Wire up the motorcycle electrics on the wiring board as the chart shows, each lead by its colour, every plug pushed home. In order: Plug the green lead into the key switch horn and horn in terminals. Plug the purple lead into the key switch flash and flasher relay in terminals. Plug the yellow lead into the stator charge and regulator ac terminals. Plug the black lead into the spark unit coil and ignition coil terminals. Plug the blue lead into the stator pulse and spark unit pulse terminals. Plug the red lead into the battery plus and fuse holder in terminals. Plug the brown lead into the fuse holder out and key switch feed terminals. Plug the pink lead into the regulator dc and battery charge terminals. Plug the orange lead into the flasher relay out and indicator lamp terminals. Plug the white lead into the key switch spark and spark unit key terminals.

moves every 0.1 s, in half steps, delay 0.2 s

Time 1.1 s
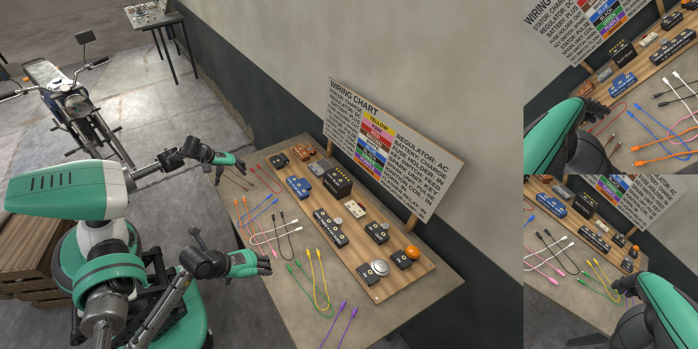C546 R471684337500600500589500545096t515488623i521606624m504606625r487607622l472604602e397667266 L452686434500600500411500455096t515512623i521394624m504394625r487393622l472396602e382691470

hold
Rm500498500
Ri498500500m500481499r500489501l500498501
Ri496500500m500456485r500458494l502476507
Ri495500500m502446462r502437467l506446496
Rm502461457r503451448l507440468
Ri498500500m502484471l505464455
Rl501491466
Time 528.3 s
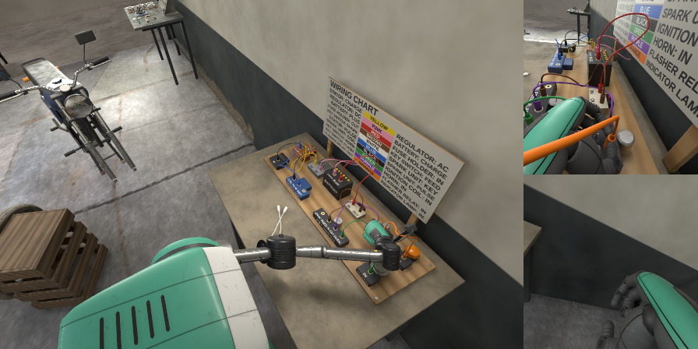C546 R594687257499600509599500513012t517528606i517566608m506543574r490540566l478539560e526666181 L594724390557572540555503416002t517466607i519444608m507455563r490458556l478458551e497696357

hold
hold
L509504505
L518508509e516472488
L517508507e515472490
L507506504e507486498
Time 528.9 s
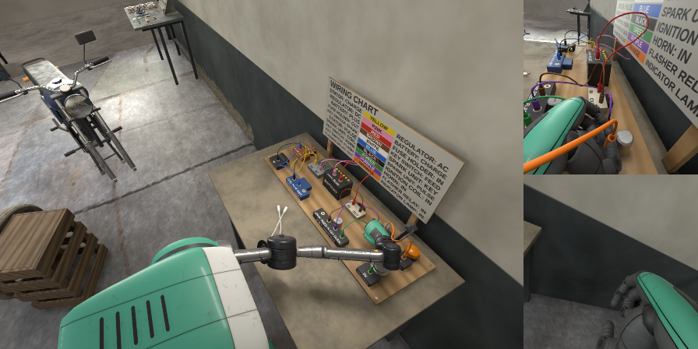C546 R594687257499600509599500513012t517528606i517566608m506543574r490540566l478539560e526666181 L595724391557572540555503417002t517466607i519444608m507455563r490458556l478458551e497695357

L500508500
L499506502498500499500
L499508502t504482490
L498508499
hold
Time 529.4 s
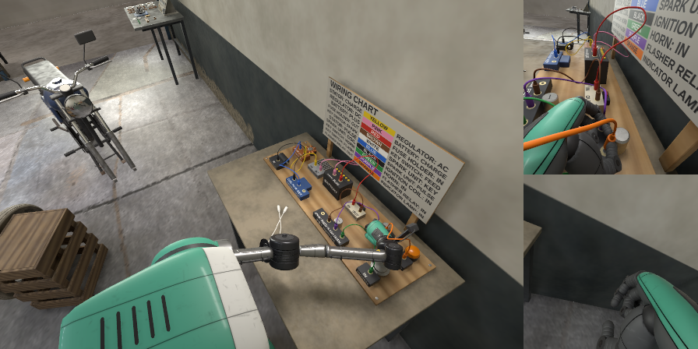C546 R594687257499600509599500513012t517528606i517566608m506543574r490540566l478539560e526667181 L597727392557572539555502417002t517466607i519444608m507455563r490458556l478458551e499691355

hold
hold
L501502498
hold
L499502496
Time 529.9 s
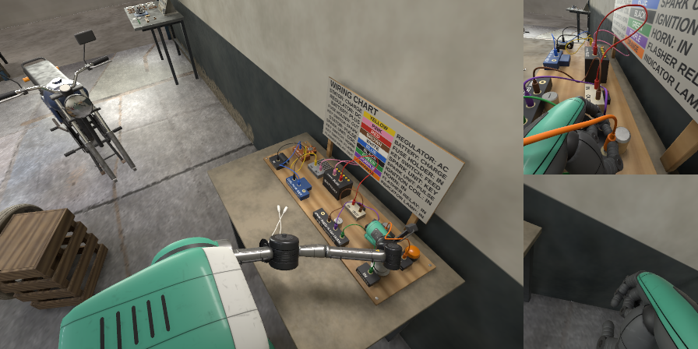C546 R594687257499600509599500513012t517528606i517566608m506543574r490540566l478539560e526667181 L597727392557572540555502417002t519466607i519444607m507455563r490458556l478458551e499692356

L497502495
L496502493
L496502493
L498506493
L500510494
L500512494
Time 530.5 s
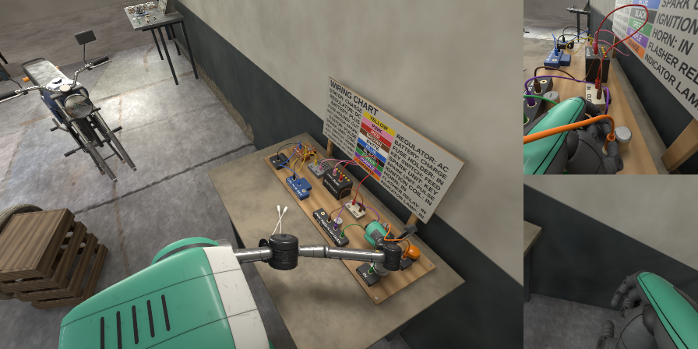C546 R594687257499600509599500513012t517528606i517566608m506543574r490540566l478539560e526667181 L596727391557572540555502417002t519466607i519444607m507455563r490458556l478458551e498693356

L500516494
L499518496
L499522496
L501524496t500482491i503517489
R502500501 L501522496
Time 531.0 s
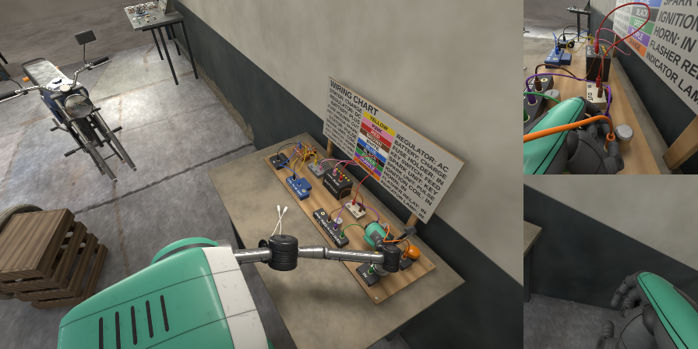C546 R593687257499600509599500513012t517528606i517566608m506543574r490540566l478539560e526667181 L596729391558571540555502417001t520466606i519444606m507455563r490458556l478458551e498694356

L501520496
hold
Lt499482489i503517490
hold
hold
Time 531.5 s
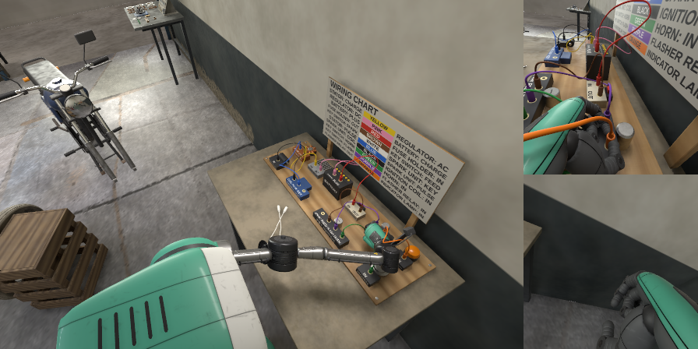C546 R593687257499600509599500513012t517528606i517566608m506543574r490540566l478539560e526667181 L596730391558571540555502417001t521465606i519444606m507455563r490458556l478458551e498694355

L501512496t499490495i501509496
L501504496t500500501i500501500
L501500496t500501500i501500499
L501496498t500502500i501500499
L493494496t500503501i500499499
L486492492t500503500i500498499
L480494490t499505500i499494500m500501504r500500503l500500502
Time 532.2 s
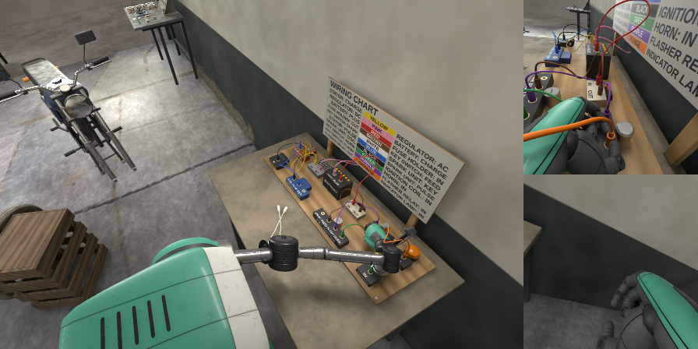C546 R594687257499600509599500513012t517528606i517566608m506543574r490540566l478539560e526667181 L596730391557572539555502416004t521467606i519442607m507455563r490458556l478458551e498694356

L480494490t498503500i499494501m500502507r500501504l500501503
L477496492t497502500m500502507r500503504l501502506
L478498490m500500506r500501505
L477500492i499499501m500500505r500501504l500500503
L478500490t499500500r500499503l500500502
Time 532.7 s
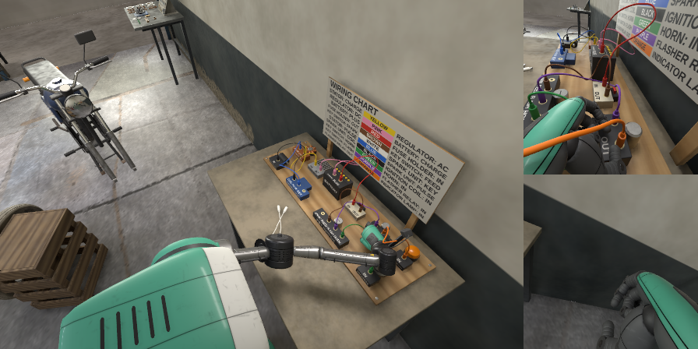C546 R594687257499600509599500513012t517528606i517566608m506543574r490540566l478539560e526667181 L592728388557572539555502416011t519472607i518435607m507457569r490459560l478460554e495698360

L476498489r500500502l500500502
L476500489r500500502
L480500490e490506514
L485502494l500501501
L493498496
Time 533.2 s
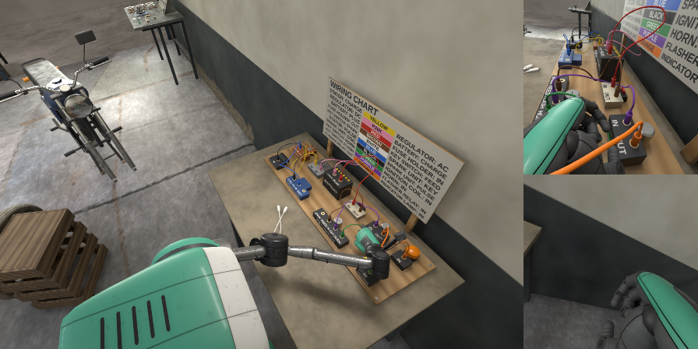C546 R594687257499600509599500513012t517528606i517566608m506543574r490540566l478539560e526667181 L586728386557572539555502416011t517472606i517434608m507457574r490460565l479460559e490703364

hold
hold
hold
hold
L483488493500510500500
L466476487500522500500t500497499i500503499l501500499
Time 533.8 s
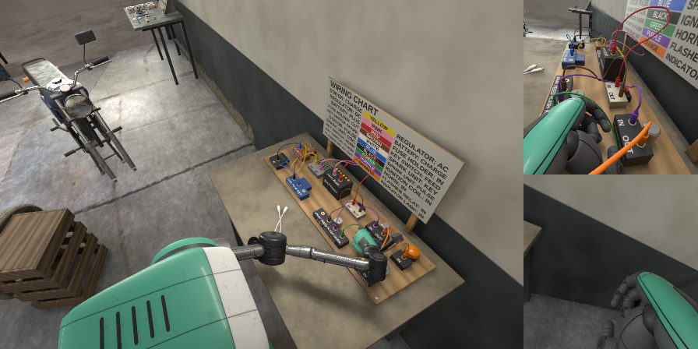C546 R594687257499600509599500513012t517528606i517566608m506543574r490540566l478539560e526667181 L584728385557572539555502417011t517472606i517434608m507457574r490460566l478461560e489703365

L444454485500536500500t500498500i500502500l501500500
L433434486500546500500t500497499i500503499l500500499
L432416490500550500500t500500501i500500501l500499500e420496588
L440408492501552502500t500501500i500499500e429480580
L454414487504554507500i500499500e442472567
